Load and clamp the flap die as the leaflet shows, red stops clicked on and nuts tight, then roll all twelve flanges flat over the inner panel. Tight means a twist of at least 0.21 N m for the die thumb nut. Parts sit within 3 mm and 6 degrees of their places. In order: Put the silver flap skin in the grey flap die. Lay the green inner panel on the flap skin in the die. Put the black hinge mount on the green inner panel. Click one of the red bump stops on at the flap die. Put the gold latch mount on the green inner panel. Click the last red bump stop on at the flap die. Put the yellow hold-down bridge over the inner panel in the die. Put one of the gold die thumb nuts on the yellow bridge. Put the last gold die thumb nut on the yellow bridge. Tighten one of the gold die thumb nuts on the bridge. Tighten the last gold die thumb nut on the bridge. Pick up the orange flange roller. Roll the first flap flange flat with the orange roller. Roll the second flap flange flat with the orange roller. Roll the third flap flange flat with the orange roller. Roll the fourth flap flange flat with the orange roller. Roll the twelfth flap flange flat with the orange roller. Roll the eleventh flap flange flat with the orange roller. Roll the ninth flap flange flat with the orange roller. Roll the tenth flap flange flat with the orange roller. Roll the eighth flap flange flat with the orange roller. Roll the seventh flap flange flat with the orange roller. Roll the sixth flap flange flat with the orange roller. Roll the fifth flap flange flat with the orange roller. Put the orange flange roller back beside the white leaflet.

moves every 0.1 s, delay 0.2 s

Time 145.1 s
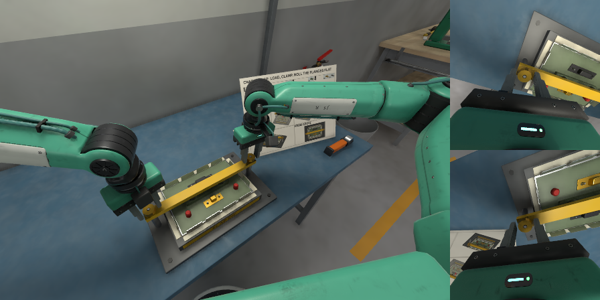C545 R521611352500600499421499438038e613551334 L454610306500600500558500582038e370520285 E490545

R500499500 L501499500501490500500
hold
L501499500500501500500
R500499500500509500500 L501499500500510499500
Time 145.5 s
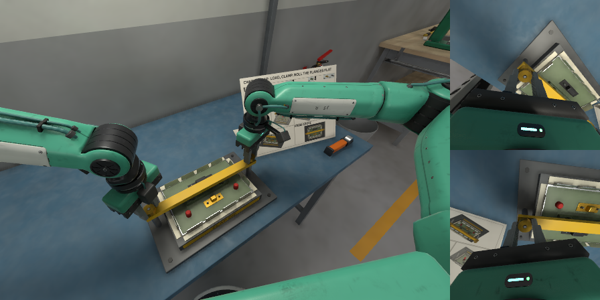C545 R521611352500600499436499423029e613552334 L453611306499600500539500592028e371519285 E490545

R500499500500521500500 L501499500500522499500e499502501
R500499499500537500500 L501499500500537499500
R500499499500550500500e500496500 L501499500501550500500
R500499499500557500500 L501499500501558500500
